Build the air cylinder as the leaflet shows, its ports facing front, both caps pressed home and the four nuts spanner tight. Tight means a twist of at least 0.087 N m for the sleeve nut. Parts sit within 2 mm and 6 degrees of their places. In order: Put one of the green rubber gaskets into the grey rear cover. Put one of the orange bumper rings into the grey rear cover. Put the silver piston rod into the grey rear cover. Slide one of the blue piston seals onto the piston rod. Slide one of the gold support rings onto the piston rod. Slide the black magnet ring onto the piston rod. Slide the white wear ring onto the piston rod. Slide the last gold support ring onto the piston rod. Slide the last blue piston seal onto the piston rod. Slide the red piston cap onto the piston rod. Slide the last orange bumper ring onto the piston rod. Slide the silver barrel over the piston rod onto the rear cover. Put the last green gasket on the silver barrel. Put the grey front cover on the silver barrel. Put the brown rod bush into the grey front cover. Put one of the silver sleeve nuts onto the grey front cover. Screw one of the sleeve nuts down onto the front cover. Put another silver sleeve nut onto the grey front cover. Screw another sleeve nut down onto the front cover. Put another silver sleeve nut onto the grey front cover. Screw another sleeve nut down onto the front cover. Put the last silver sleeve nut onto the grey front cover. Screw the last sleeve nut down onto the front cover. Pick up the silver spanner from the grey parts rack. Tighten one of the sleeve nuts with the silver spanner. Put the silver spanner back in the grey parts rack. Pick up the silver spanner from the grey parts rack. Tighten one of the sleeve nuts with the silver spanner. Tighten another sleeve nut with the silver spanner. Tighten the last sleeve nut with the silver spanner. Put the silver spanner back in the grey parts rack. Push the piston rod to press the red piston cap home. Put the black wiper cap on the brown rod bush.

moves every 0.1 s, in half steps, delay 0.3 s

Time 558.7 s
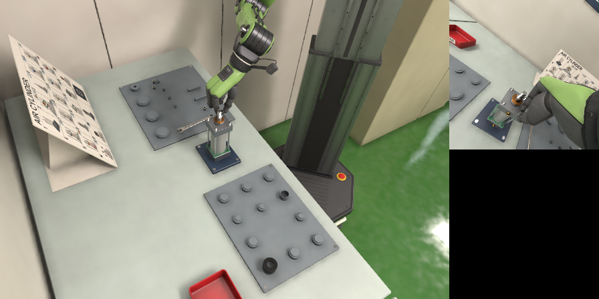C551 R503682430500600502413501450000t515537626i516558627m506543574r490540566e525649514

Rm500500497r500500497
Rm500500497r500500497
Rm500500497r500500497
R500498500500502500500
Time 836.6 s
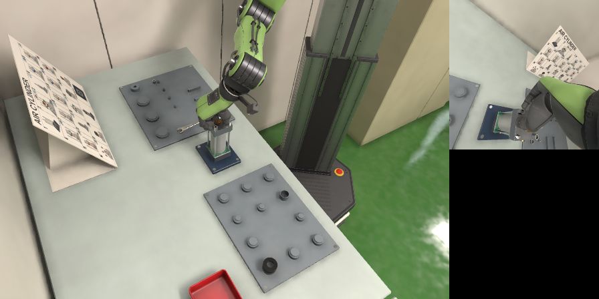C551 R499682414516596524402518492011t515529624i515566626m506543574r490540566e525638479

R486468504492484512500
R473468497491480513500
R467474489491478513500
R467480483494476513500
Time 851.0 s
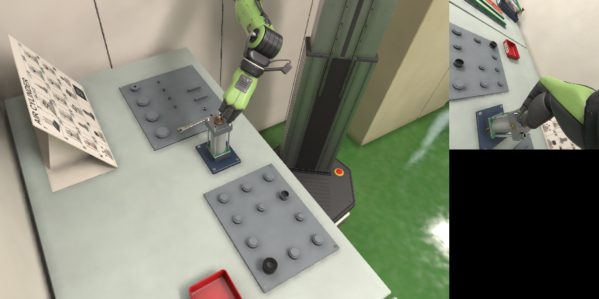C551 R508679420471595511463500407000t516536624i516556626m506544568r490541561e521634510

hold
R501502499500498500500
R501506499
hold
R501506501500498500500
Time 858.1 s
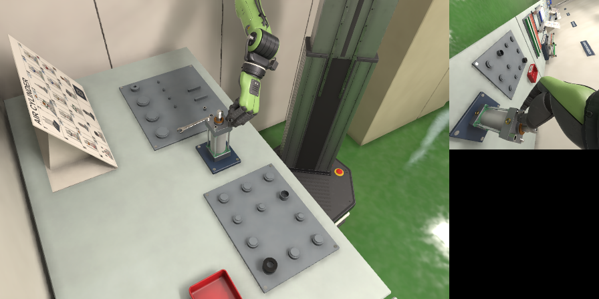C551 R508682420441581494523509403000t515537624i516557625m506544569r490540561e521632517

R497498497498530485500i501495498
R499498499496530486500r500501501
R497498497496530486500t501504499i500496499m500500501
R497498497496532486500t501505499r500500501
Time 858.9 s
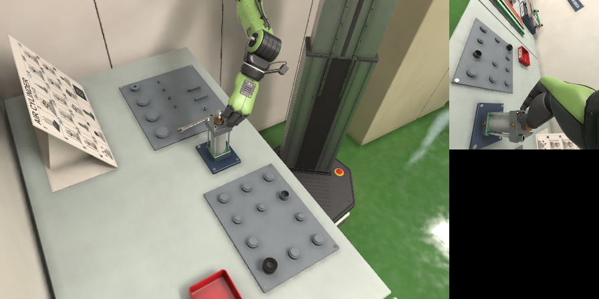C551 R508682420462592511481504402000t515536624i516558626m506544567r490542559e522635511

R497498500497532489500
R497500500497530489500t501505499
R499500499497526492500t500505498
R500498500498520493500t500504499i500496499
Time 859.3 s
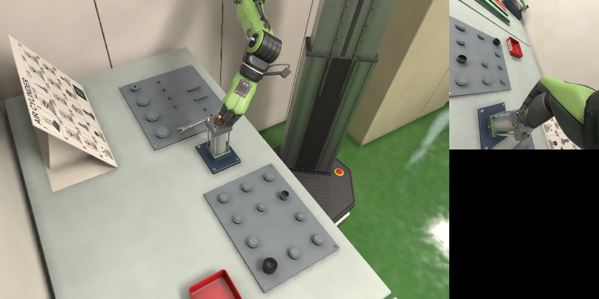C551 R508682420474595515459503409000t516536624i516558625m506545567r490542559e523636508

R500498500500512497500t500501500i500499500
Rt501499500i500501500
R500500500500500500500t501498500i500502500
Rt501497500i500503500
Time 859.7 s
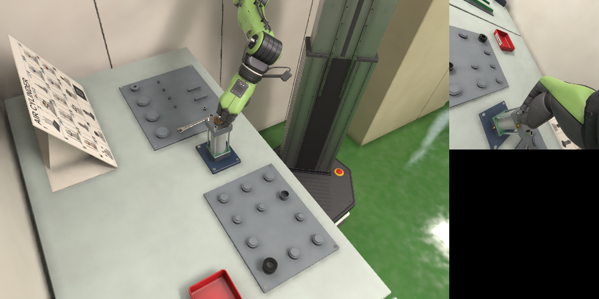C551 R508682420483597518444505417000t515536624i516558625m506545567r490542559e523637506

Rt500496500i499504500
Rm500500501r500500501
Rm500500502r500499504
Rt500499500i500501500m500500502r500499505
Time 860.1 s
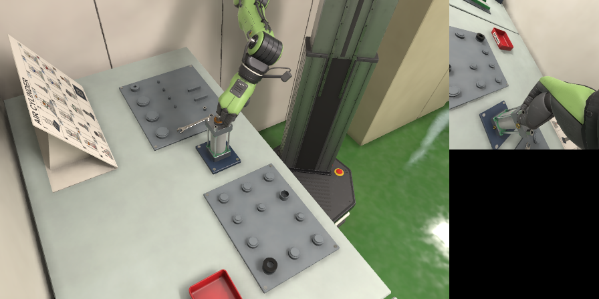C551 R508682420483597518443505418004t516533624i516561625m506545567r490542559e523637506

R501498501500492503500m500500502r500499504
R503498500502484504500m500500502r500500503
R503500500503476508500m500500502
R503500500503470511500m500500502r500500501
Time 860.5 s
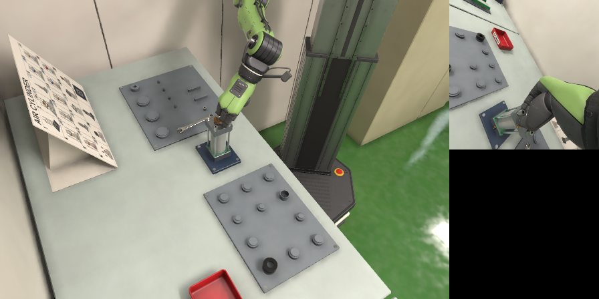C551 R508682420483597518443505418008t515531624i515563625m507544569r490541563e523637506

R504500501503468511500m500500502
R504500501503468511500m500500502
R504502501505468512500
R504502501504468514500m499500502
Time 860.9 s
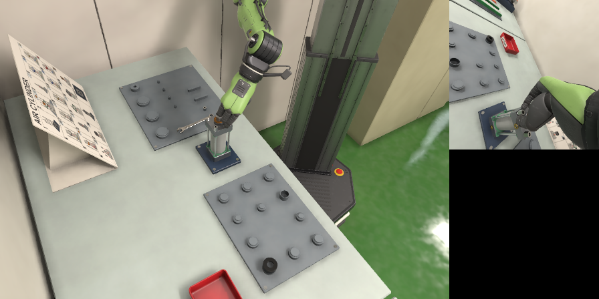C551 R508682420473595516460504409008t516531624i515564625m507544571r490540566e523635509

R504500501504468514500
R503500503504470514500m500499501
R503502503504470514500
R504502501504470514500
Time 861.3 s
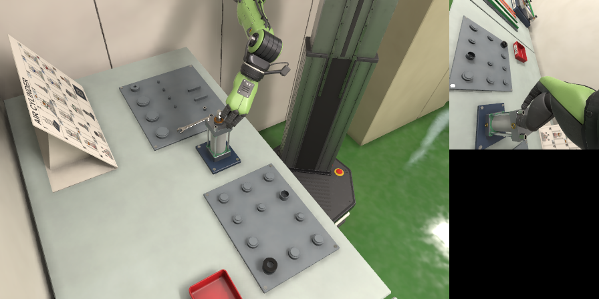C551 R508682420461592511481504402008t516531624i515564625m506544574r490540566e522634512

R504502501502470515500
R504502501502470515500
R503502503504470517500
R503502503504472517500t500501500i500499500
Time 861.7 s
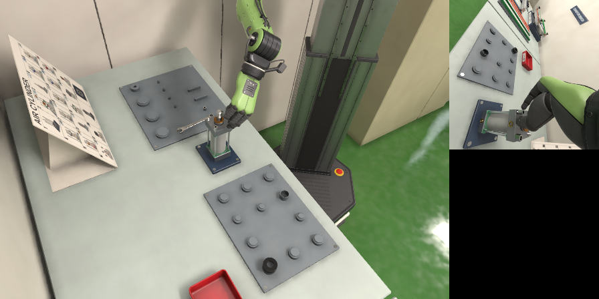C551 R508682420450587503503506400008t516531624i515564625m506543574r490540566e521633515

R503502503502476513500t500505499i501495499m500500499r500500499
R503504503502482510500t499500500i500499500m499500500r499500500
Rt500504499i500496499
Rt499499500i499501500m500500501r500500501
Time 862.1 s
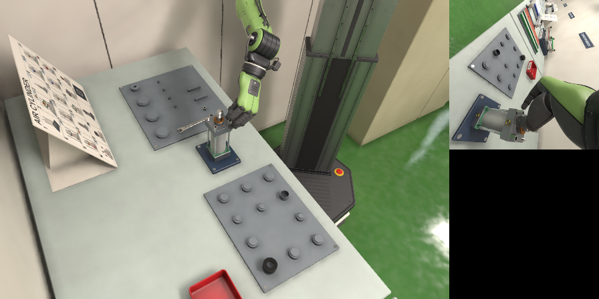C551 R508682420441580494523509403007t516531624i515563625m506543574r490540566e521631518

Rt500499500
Rt500503501i500497501
Ri500497501
Rt500502500
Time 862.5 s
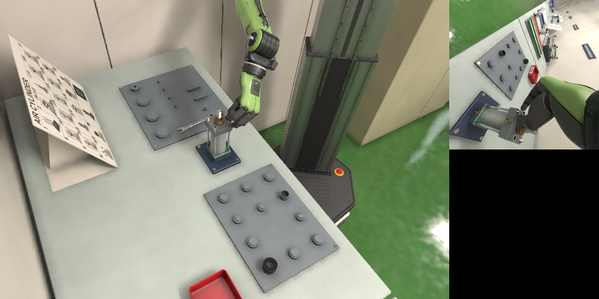C551 R509682420439578491528511405004t515533624i516560625m506543574r490540566e521631519

Rt500505498i501494498m500500499r500500499
Rt501509497i502490496m500500497r500500497
hold
R500498500499502499500t501511496i502490496m500500497r500500497
R500498500500510494500t501512496i501489496m500500497r500500497
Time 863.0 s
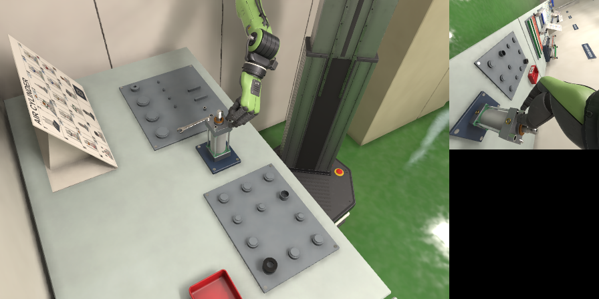C551 R509682420439578491528511405000t515535624i516558625m506543573r490540565e521631519

R499498499498518490500t501512496m500500497r500500497
R499498499496524486500i502488496m500500497r500500497
R499496499498528485500m500500497r500501497
R497496497498530485500m500500497
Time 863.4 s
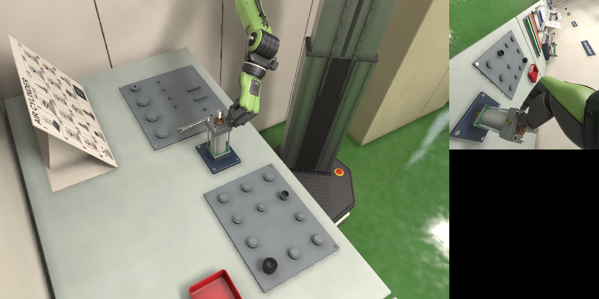C551 R508682420441581494522509403000t515536624i516557625m506544569r490541561e521632518

R497498497498530485500m500500497r500501497
R499498499496530486500
R499498499496530486500m500500497r500501498
R497498497496530486500
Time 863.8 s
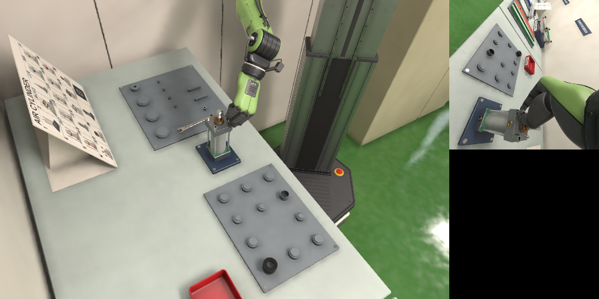C551 R508682420449586502505506400000t516537624i516557625m506544566r490541558e521633516

R497498497496532486500
R499498499496532486500m500501499r500501500
R497498500496532486500
R497498500495532488500
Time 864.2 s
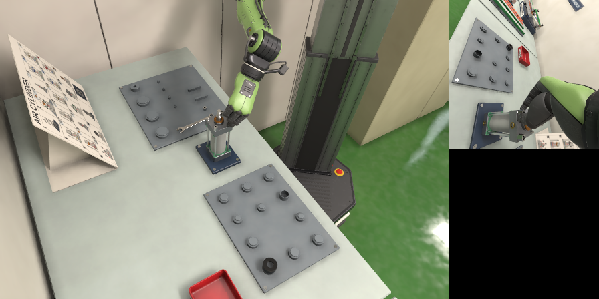C551 R508682420462592511481504402000t516537624i516557625m507544563r490543556e522635511

R497498500497532489500
R497498500497532489500
R497498500497530489500
R499498499497524492500
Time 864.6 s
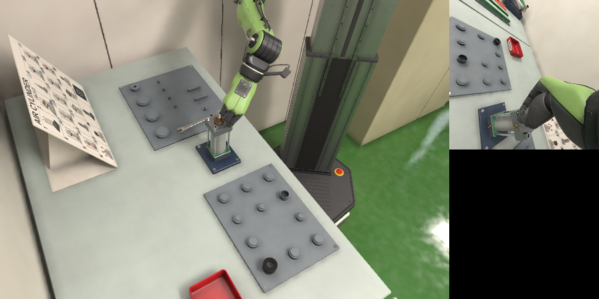C551 R508682420474595516459504409000t515537624i516557625m507545562r490543556e523636508

R500498500498514496500t501505498i501494498
R500498500500506497500t500501500i500501500
R500500500500502500500t500499500i500501500
Rt500497500i500502500
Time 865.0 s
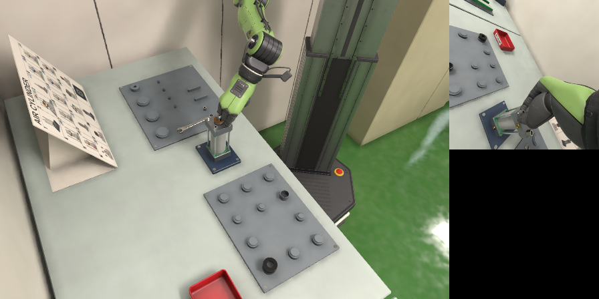C551 R508682420483597518444505417000t515537624i516557625m507545562r490543556e523637506

Rt500496500i500503500
Ri499503500
Ri499503500m500500502r500499502
Rt500499500m500499505r500499505
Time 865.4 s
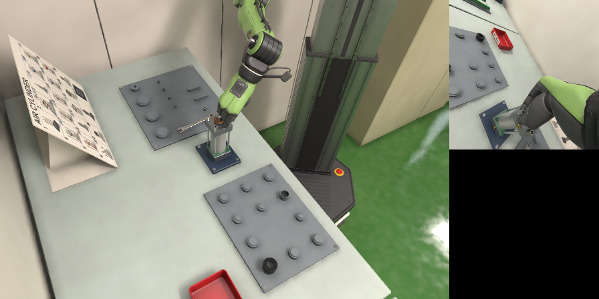C551 R508682420483597518443505418003t515534624i516560625m507545562r490543556e523637506

Rt500498500m500499504r500499505
Rm500499507r500499505
Rm500500505r500499505
Rr500498504
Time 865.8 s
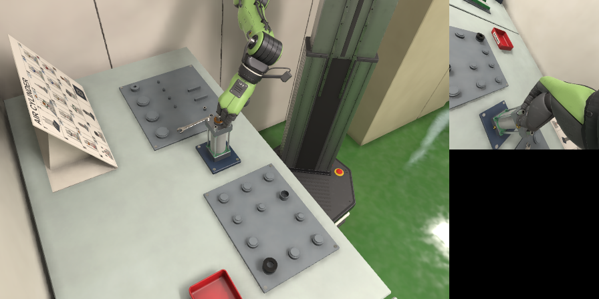C551 R508682420483597518443505418007t515531624i515563626m507544566r490542560e523637506

Rm500500502
R503498500501496501500m499500502
R503498500502488504500m499500502r500500501
R503498500502480507500m500500502
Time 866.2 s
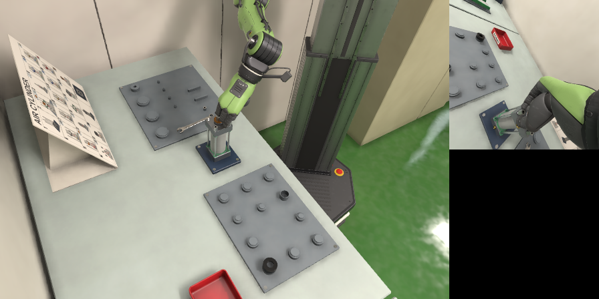C551 R508682420483597518443505418008t515530624i515563626m507543571r490540565e523637506

R501500501502474510500
R503500500503470511500
R504502501505468512500
R504500501505468512500
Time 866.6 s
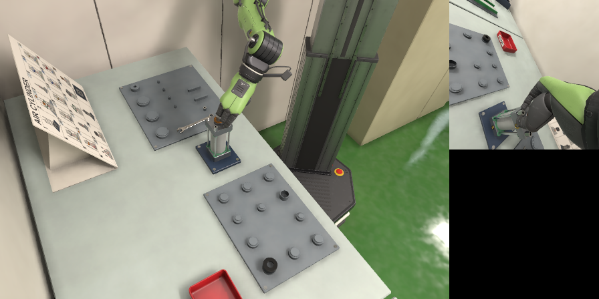C551 R508682420476596516454504411008t515530624i515563626m506543574r490540566e523636507

R504500501504468514500
R503500500502468513500
R504502501504468514500
R503502503504468514500
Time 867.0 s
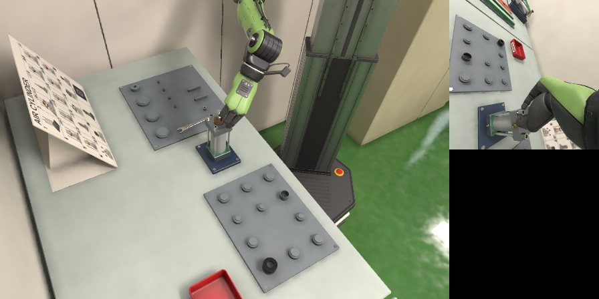C551 R508682420464592513476504403008t515530624i515563626m507543574r490540566e522635511

R504502501504470514500
R503502503504470514500
R506502503502470515500
R503500503502470515500
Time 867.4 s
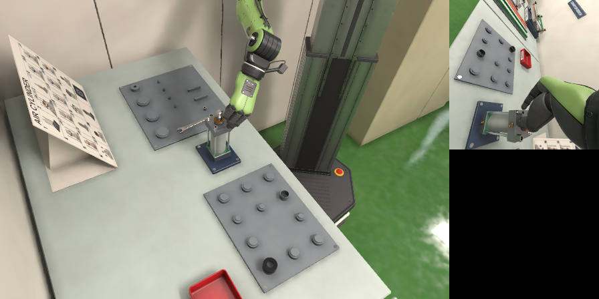C551 R508682420453588505498505400008t515530624i515563626m507543574r490540566e522633514

R503502503502470515500
R503502503504474514500t500501500i500497499
R503504503503480511500t500505499i501493498m500500499r500500498
R501502501502486507500t500501500i500498500m499500500r500500499
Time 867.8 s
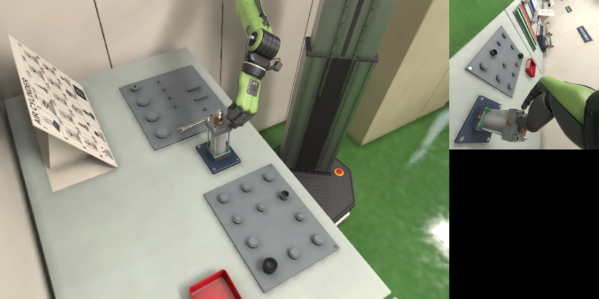C551 R508682420443582495519508402008t515530624i515563626m507543574r490540566e521632517

R501500501500494503500t500504499i500496499m500500499r500500499
Rt501508498i501493498m500500497r500500497
R500500500t501510497i502490496
Rt500506499i501493498m500500497r500500497
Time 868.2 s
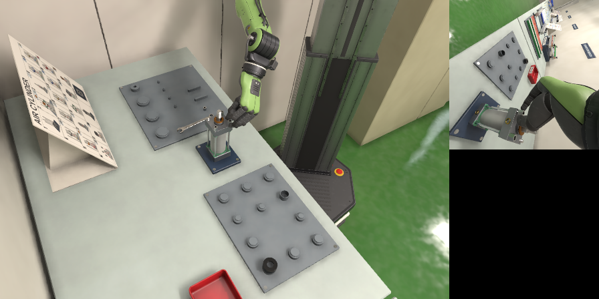C551 R508682420439578490528511405004t515533624i516560625m506543574r490540565e521631519

Rt500507498i501492497m500500497r500500497
R500500500500504497500m500500497
R500500500500510494500t501509497i502491497m500500497r500501497
R499498499498516490500m500500497r500501497
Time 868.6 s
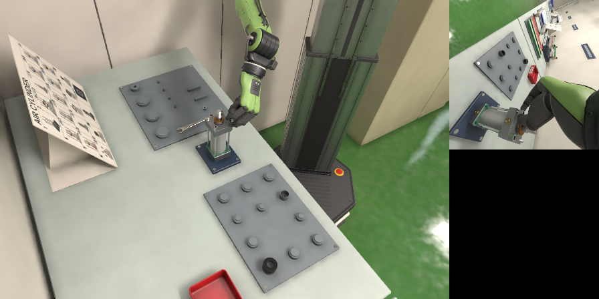C551 R508682420439578490528510405000t515535623i516558624m506543570r490540562e521631519

R497498497498524487500m500500497
R497498497498528485500i501491497m500500497r500501498
R497500497498530485500
R497498497498530485500
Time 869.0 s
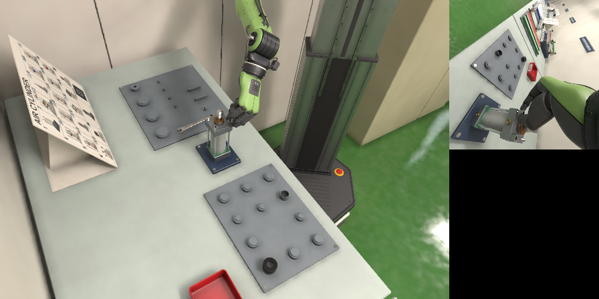C551 R508682420443582496518508402000t515536623i517557624m507544566r490541557e521632517

R497498497498530485500m500501499r500501499
R497498497495530485500
R497498497495530485500
R497498497496532486500
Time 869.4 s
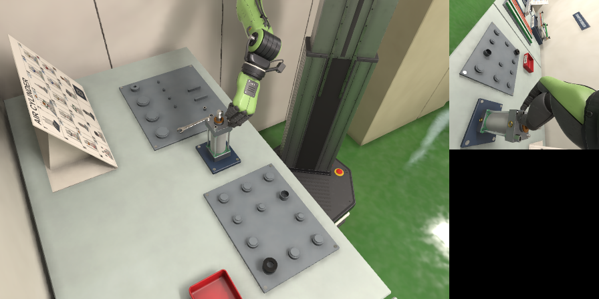C551 R508682420453588506497505400000t515536623i516557624m507544564r490542556e522633514

R497500497498532487500
R496500499498532487500
R496498499495532488500
R497498500495532488500
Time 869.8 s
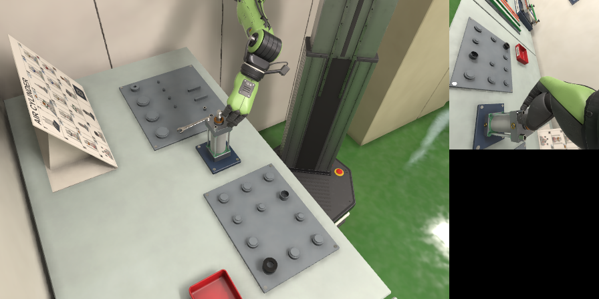C551 R508682420463592512478504403000t515536623i516557624m507545563r490543556e522634511

R497500500497532489500
R497500500498528490500
R497500500497524492500
R500500500497516495500t501504499i501495499
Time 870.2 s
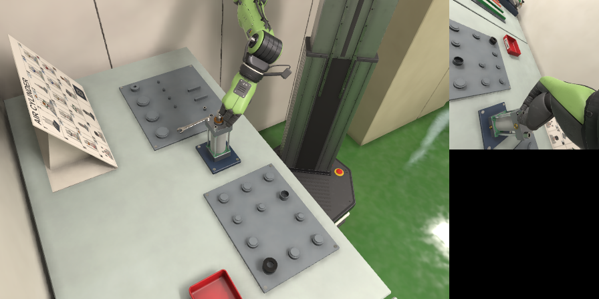C551 R508682420477596517454504411000t515536623i516557624m507545563r490543556e523636507

R500500500t501500500i500499500
Rt500498500i500501500
Ri500501500
hold
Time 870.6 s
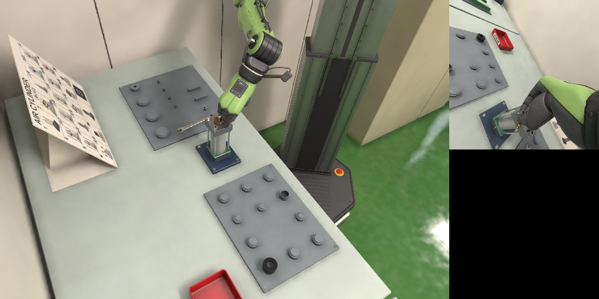C551 R508682420483597517443505418001t515536623i516558625m507545563r490543556e523637506

hold
R500498500501496501500i500500499
R500498500502490504500
R501498501502480507500
R504500501502472510500
R504500501503468511500
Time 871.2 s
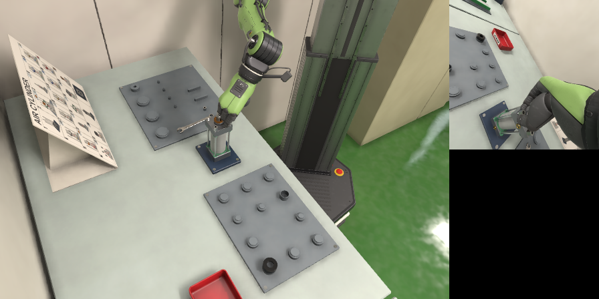C551 R508682420482597518445505417003t515534623i516559624m507545563r490543556e523636506

R504502501505468512500
R501502501505468512500
R503502503505468512500
R504500501504468514500
